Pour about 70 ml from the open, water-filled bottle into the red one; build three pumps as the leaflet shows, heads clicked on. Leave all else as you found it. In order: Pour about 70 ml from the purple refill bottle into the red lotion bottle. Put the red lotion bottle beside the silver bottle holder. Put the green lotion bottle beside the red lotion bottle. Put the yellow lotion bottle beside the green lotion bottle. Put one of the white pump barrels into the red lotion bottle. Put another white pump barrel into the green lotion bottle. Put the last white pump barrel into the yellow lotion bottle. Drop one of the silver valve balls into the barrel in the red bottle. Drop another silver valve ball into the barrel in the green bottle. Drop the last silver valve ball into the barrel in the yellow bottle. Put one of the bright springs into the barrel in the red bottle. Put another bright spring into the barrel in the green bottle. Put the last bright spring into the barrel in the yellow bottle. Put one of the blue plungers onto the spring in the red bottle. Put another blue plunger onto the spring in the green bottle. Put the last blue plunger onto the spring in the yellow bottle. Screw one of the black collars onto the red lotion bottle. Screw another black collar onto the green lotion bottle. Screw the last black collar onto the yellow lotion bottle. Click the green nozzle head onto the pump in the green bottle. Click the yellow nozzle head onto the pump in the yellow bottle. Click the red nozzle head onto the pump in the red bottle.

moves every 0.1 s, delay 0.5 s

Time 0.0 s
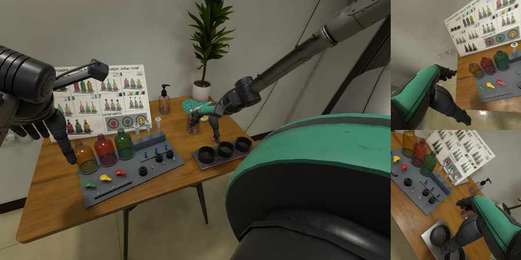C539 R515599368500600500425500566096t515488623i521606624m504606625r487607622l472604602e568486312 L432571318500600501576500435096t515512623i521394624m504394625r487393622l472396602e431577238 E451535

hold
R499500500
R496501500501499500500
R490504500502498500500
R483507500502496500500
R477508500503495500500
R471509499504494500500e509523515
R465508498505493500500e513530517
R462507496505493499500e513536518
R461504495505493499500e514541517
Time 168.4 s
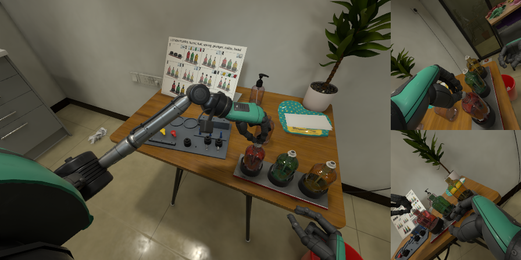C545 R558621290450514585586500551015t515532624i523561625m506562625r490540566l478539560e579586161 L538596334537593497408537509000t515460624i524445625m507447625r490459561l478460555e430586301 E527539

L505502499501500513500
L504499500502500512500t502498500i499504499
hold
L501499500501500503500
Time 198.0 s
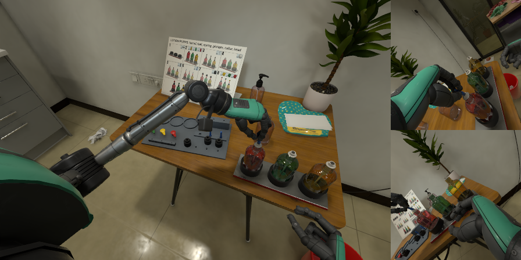C545 R558621290450514585586500551015t515532624i523561625m506562625r490540566l478539560e579586161 L538592335537593500408537509000t515459624i524446625m506445625r490460564l478461558e428584302 E527539

L506500499501500513500
L506500499502500513500
L506500499502500512500
L504502500501500508500
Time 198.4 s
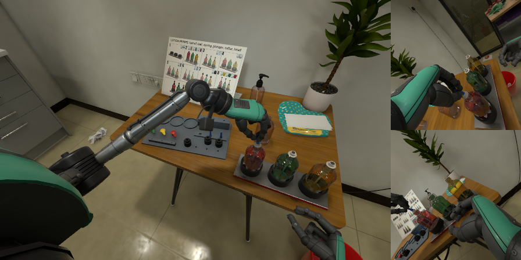C545 R558621290450514585586500551015t515532624i523561625m506562625r490540566l478539560e579586161 L538593335532595501406532509000t515459624i524446625m506445625r490460564l478461558e429584303 E527539

L501505500
L499506500
L499506500
L500503500
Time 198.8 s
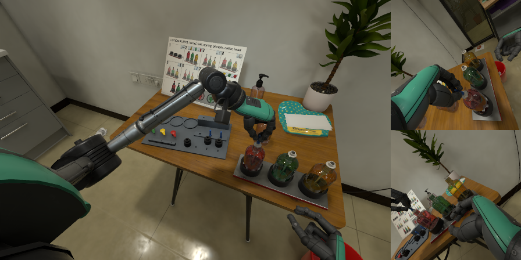C545 R558621290450514585586500551015t515532624i523561625m506562625r490540566l478539560e579586161 L539593335515599503402515509000t515459624i524446625m506445625r490460564l478461558e435580309 E527539

hold
hold
hold
hold
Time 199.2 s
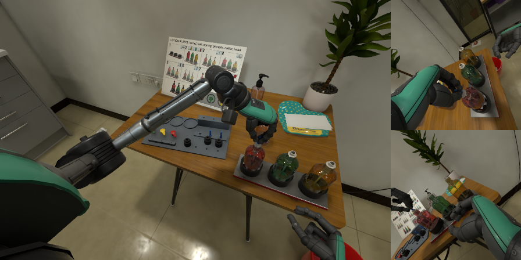C545 R558621290450514585586500551015t515532624i523561625m506562625r490540566l478539560e579586161 L540595335510599503401510509000t515459624i524446625m506445625r490460564l478461558e438579310 E527539

hold
hold
hold
Lt500501500i499499500m500499500
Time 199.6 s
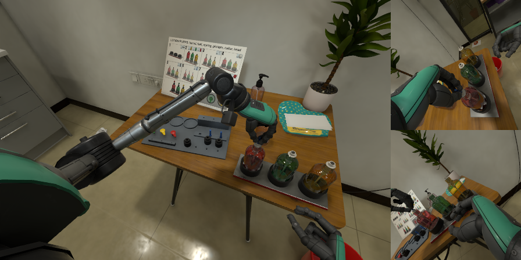C545 R558621290450514585586500551015t515532624i523561625m506562625r490540566l478539560e579586161 L540596335510599503401510509000t515459624i524446625m506445625r490460564l478461558e438579310 E527539

Lt500506500i500494501m500495500r500500501l501500501
Lt500512500i501489500m500490500r500500502
Lt500513500i501490500m500489500
Li500492500l500500501
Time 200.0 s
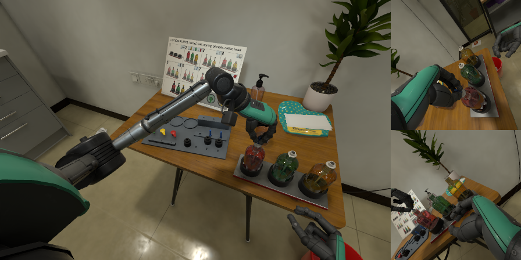C545 R558621290450514585586500551015t515532624i523561625m506562625r490540566l478539560e579586161 L540596335510599503401510509000t515459624i524446625m506445625r490460564l478461558e438579310 E527539

hold
Li499498500
hold
L500495500t500499500i500502500m500501500
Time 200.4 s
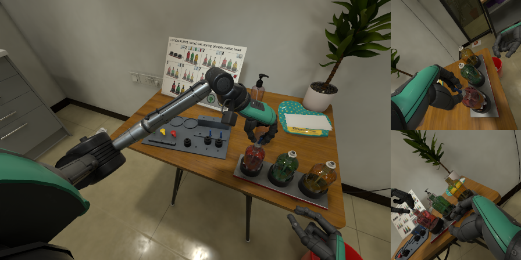C545 R558621290450514585586500551015t515532624i523561625m506562625r490540566l478539560e579586161 L540596335510599503401510509014t515467624i524438625m506438625r490460566l479461559e438579310 E527539

L500485500t500498500i500501500m500501500r500500499l500500499
L498479503i500501500m500502500r500499500l501500500
L493481508t500499500m500501500r500499500
L488489516499500501500i500501500r500500499l500500499
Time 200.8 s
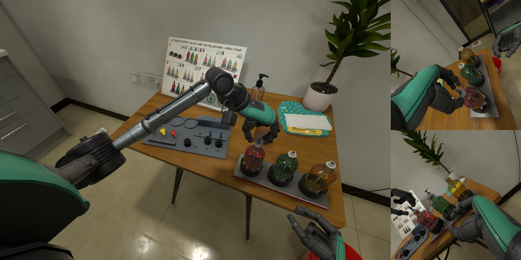C545 R558621290450514585586500551015t515532624i523561625m506562625r490540566l478539560e579586161 L540596335510599503401510509026t515473624i524433625m506433625r490460566l479461560e438579310 E527539

L483498522i499500500r500501500l500499500
L479509527499500502500i499500500
L476519530i501500500r500500499l500500499
L475525532499501502500i501500500l500500499
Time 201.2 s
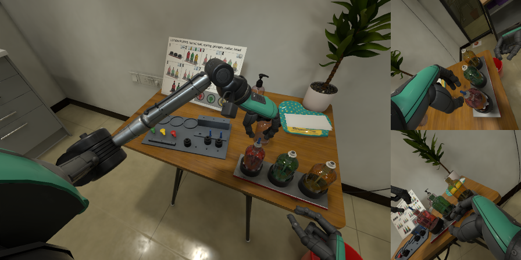C545 R558621290450514585586500551015t515532624i523561625m506562625r490540566l478539560e579586161 L539590336510599504401510509023t515472624i524434625m506434625r490460566l479461559e439577311 E527539

L474528533500501503500
L474529533500500503500t500499500
L474529533
L474529533500500502500
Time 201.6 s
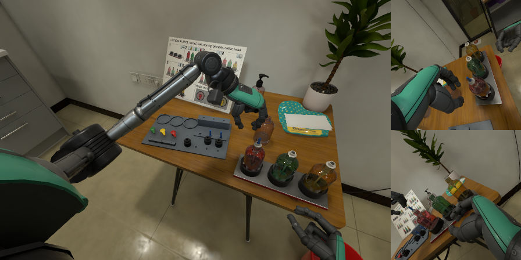C545 R558621290450514585586500551015t515532624i523561625m506562625r490540566l478539560e579586161 L533590343509600502401508509023t515472624i523434625m506434625r490460566l479460559e436575312 E527539

L475528533500500503500t500499500i500502500m500502500r500500502l500500501
L477526530i499500500m501500500r500500501
L480522526500500502500m501500500
L485519519i500501500m500501500
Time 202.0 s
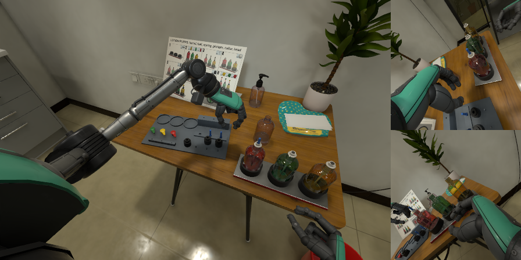C545 R558621290450514585586500551015t515532624i523561625m506562625r490540566l478539560e579586161 L521603359505600501401505510022t515471624i524434625m506434625r490460565l479461558e433575312 E527539

L491516511500500501500i500501500m499501500
L496513505r500500499l501500499
L499506502i500501500m500501500r500500501l501500500
Lr500499500
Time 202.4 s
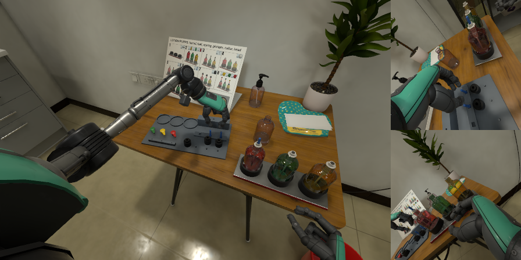C545 R558621290450514585586500551015t515532624i523561625m506562625r490540566l478539560e579586161 L511614371502600500401502510020t515470624i523435625m507435625r490460566l478461559e434574312 E527539

hold
Lt500499500r500500499l500500499
L500504499r500500501l500500501
L500512499r500501500l500501500
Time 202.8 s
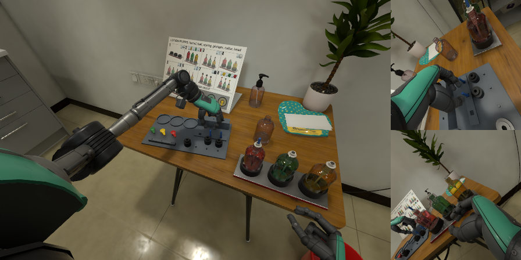C545 R558621290450514585586500551015t515532624i523561625m506562625r490540566l478539560e579586161 L508621376501600500401501510020t515470624i523435625m506436625r490460565l479461559e437574313 E527539

L500517499r500500501l500500501
L500516499501500501500
L500510499
hold
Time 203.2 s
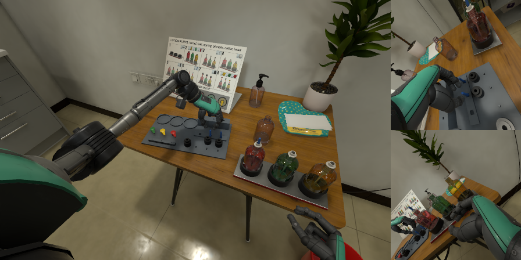C545 R558621290450514585586500551015t515532624i523561625m506562625r490540566l478539560e579586161 L508621376501600500401501510018t515470624i524436625m506437625r490460565l479460559e437574313 E527539

L500501500
Lt499498500i500502500m500502500
Lt499496500i500504500m500504500
Li500505500m500505500
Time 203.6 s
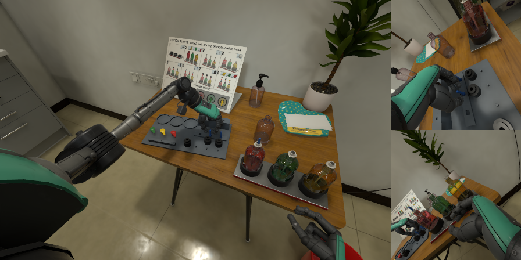C545 R558621290450514585586500551015t515532624i523561625m506562625r490540566l478539560e579586161 L508627376500600501401500511018t516470624i524436625m506437625r490460566l479461560e438575312 E527539

Lt500496500i500505500m500505500
Lt500496500i500505500m500505500
Lt500496500i500505500m500505500
Lt500496500i500505500m500505500
